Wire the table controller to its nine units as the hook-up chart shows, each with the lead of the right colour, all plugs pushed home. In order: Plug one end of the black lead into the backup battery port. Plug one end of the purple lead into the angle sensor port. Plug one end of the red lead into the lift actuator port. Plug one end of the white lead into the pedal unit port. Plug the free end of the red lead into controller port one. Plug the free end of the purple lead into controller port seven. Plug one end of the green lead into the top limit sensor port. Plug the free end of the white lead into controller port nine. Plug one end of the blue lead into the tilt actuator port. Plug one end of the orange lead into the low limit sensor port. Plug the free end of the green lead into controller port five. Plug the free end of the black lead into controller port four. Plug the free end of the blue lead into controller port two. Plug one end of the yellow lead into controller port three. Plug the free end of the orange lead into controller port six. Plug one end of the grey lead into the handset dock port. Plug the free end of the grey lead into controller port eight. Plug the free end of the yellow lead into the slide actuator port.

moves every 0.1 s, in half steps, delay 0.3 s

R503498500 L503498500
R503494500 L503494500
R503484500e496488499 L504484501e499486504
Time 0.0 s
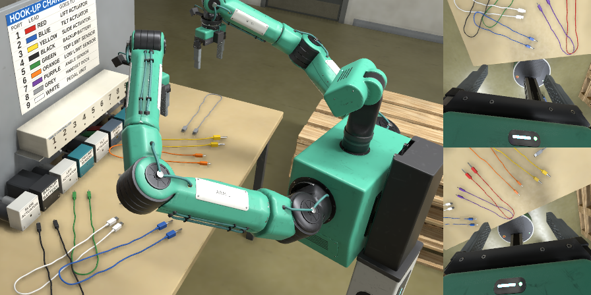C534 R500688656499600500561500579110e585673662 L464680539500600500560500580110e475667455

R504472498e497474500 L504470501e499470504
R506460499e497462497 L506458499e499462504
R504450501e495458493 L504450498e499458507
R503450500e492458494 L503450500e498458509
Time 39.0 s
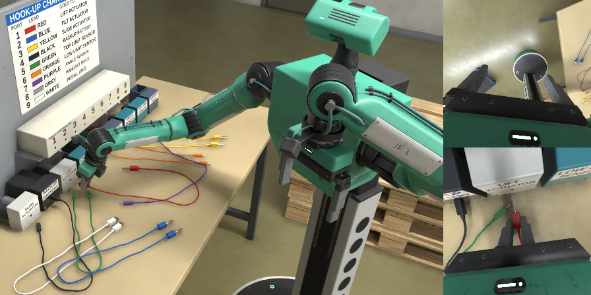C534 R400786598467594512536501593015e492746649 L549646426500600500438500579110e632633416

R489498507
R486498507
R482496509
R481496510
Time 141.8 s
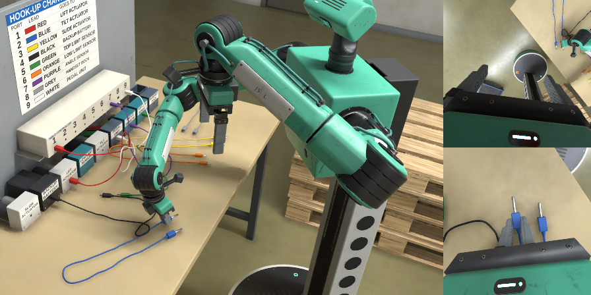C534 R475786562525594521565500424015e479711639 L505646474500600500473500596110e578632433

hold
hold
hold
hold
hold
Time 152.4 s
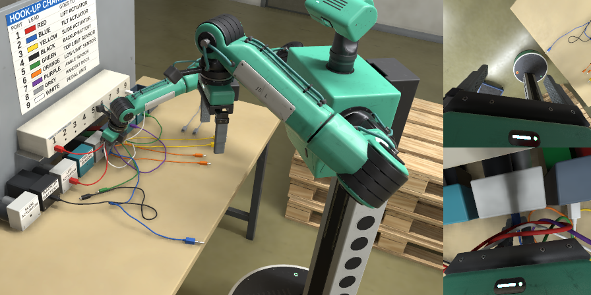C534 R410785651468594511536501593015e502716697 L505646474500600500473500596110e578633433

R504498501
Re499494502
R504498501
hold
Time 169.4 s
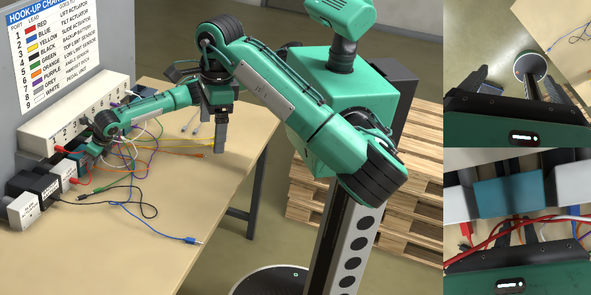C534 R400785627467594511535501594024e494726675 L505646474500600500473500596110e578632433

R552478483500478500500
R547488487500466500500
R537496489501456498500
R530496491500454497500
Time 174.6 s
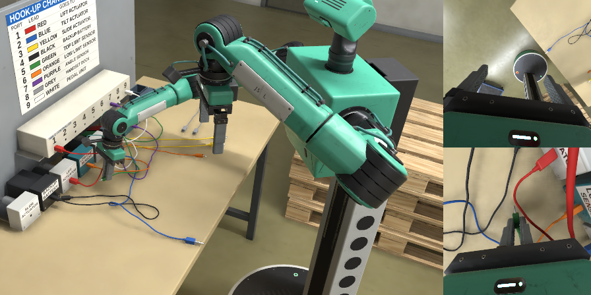C534 R418782606486598487432500574011e493720679 L504646474500600500473500596110e578632433

R519460508500510500500
R527442514500520500500
R531432522498532499500
R529430531498540499500
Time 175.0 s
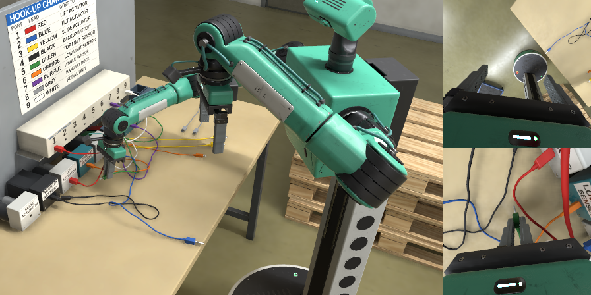C534 R419779607486598488434500575011e493720680 L504646474500600500473500596110e578632433

R524434540500544500500
R518440548500544500500
R514442553498542499500
R509448559498542499500e509472533
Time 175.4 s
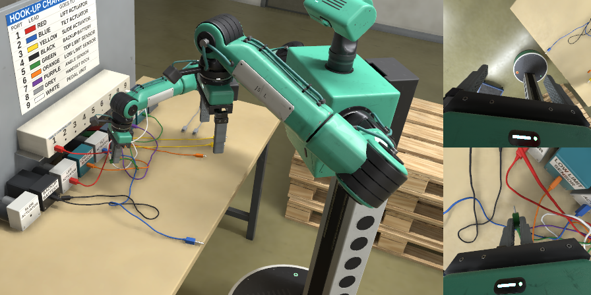C534 R426763614482598492460500592011e496715690 L505646474500600500473500596110e578632433

R501454562500542500500
R491462565500544500500
R481472567500544500500
R473484568500542500500
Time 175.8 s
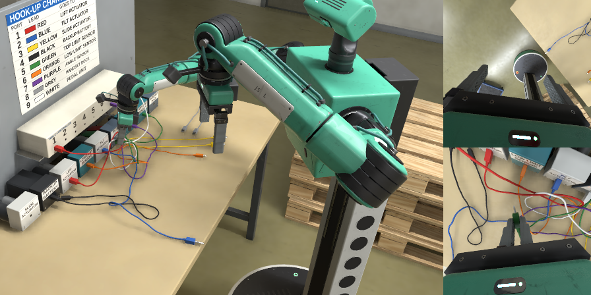C534 R428752627481598497492501600011e499709698 L505646474500600500473500596110e578633433

R464492569500540500500
R453500560500534500500
R447504552500526500500
R454508535502514501500
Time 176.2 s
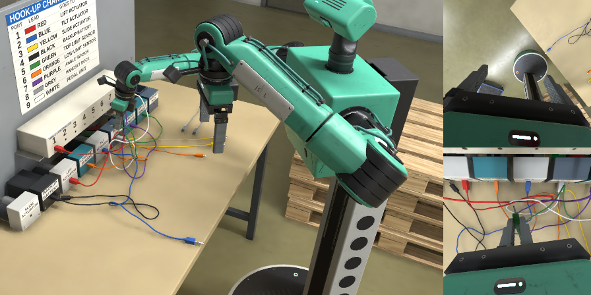C534 R423748640481598502521502598011e501707701 L505646474500600500473500596110e578633433

R465508521
R477504512
R488500508499500502500
R495500503
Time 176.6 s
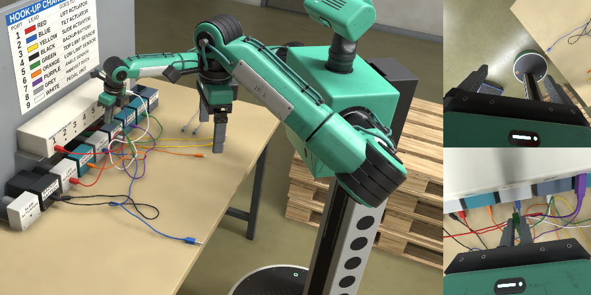C534 R412750650482598505536501593011e499707699 L504646474500600500473500596110e578633433

hold
hold
R503496500
hold
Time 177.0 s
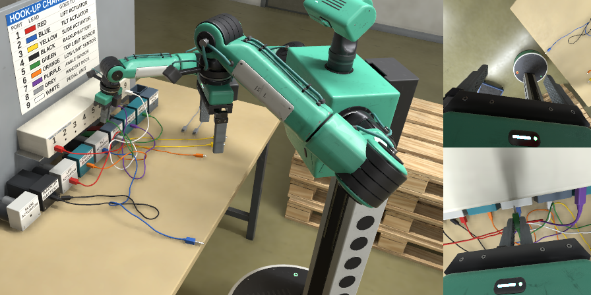C534 R409751651481598505536502593011e498707698 L505646474500600500473500596110e578633433

hold
hold
R503496500
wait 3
R496498502
R492498504500502500500
R490498502
R492498504
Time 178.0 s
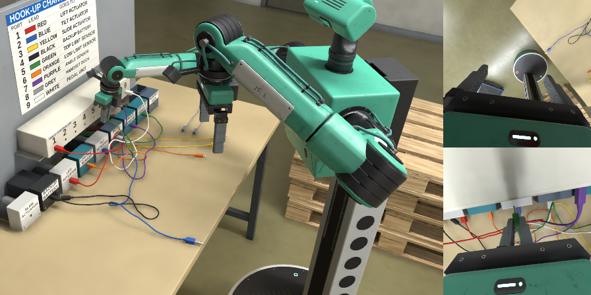C534 R409751651481598505536502593011e498707698 L505646474500600500473500596110e578633433

R492498504
R489496504
R489496504
R486498507502500501500
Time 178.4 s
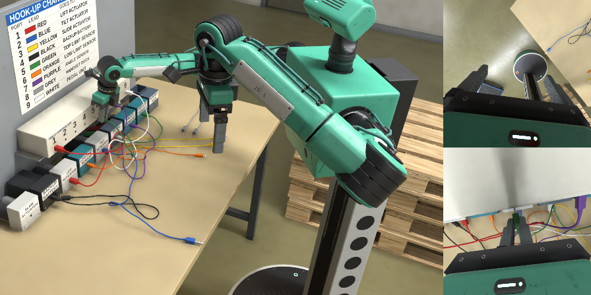C534 R407751652482598505537502593011e497707697 L504646474500600500473500596110e578633433

R485498509
R486498507
R486498507
R486498507
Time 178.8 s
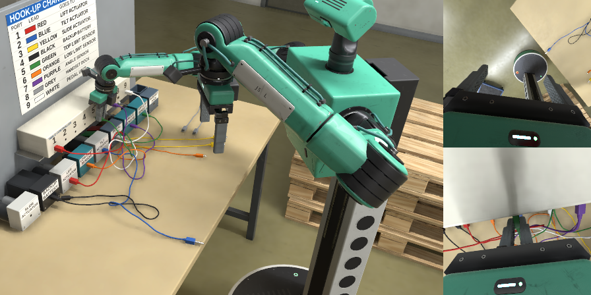C534 R404751653482598505537502593011e496707695 L505646474500600500473500596110e578633433

hold
hold
R497498503
R504498501
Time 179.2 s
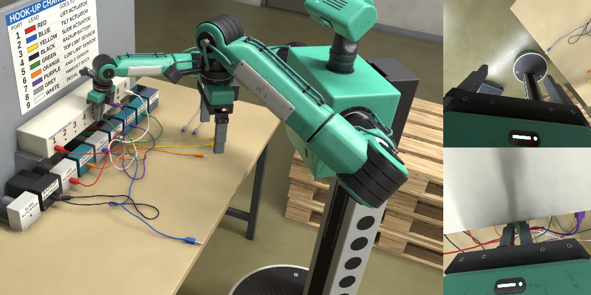C534 R403751653483598505537501593011e494707693 L505646474500600500473500596110e578633433

hold
R504498501
hold
hold
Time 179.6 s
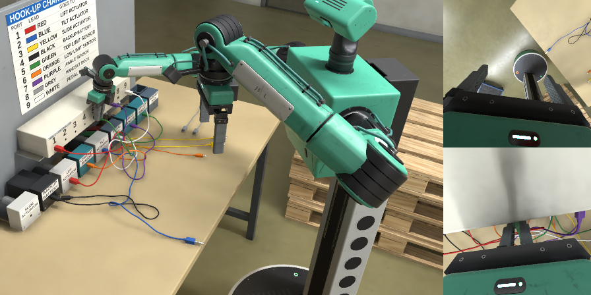C534 R403751653482598506537502593011e495707694 L504646474500600500473500596110e578633433

R504498501500500500514
R504498501500500500513
hold
hold
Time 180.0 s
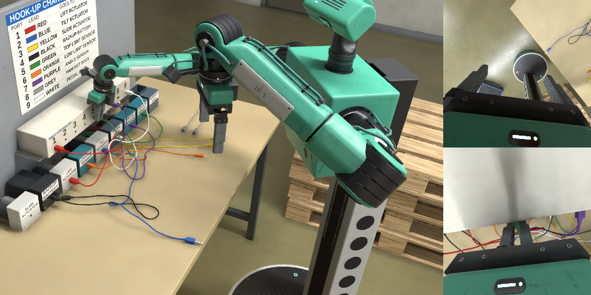C534 R403751653481598506537502593011e495707694 L504646474500600500473500596110e578633433

R504494498
R509480495
R520462491e499484507
R538448479502498501500
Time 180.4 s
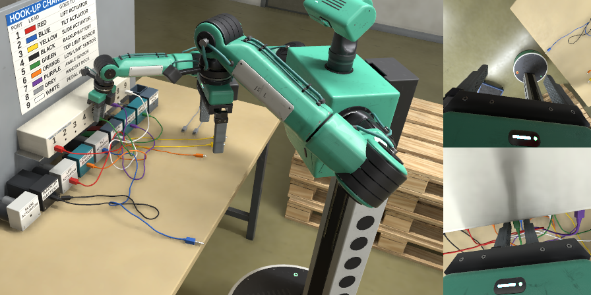C534 R403751653481598506537502593024e495707695 L505646474500600500473500596110e578633433

R553448463502494504500
R564466447501492506500
R569486435501490506503
R567502428503490505500
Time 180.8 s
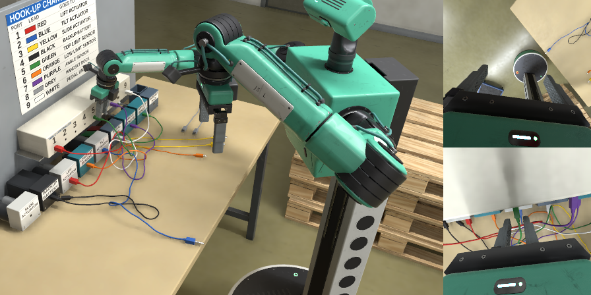C534 R407744651481598506536502593024e496704697 L504646474500600500473500596110e578632433

R561510426503490505500
R553518419502490507500
R546526416502488507500e486520470
R533534416502488507500
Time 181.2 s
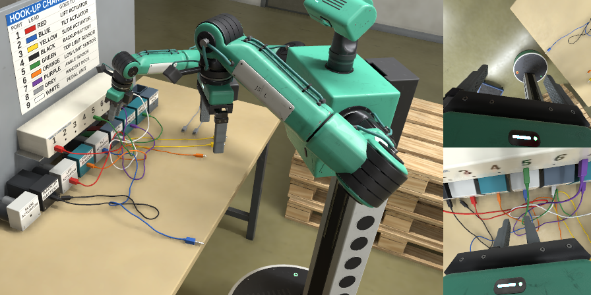C534 R423740635475597506529501596027e499707699 L505646474500600500473500596110e578632433

R523538415501490508500
R518542414501490508500
R516544415501488508500
R510550418501488508500
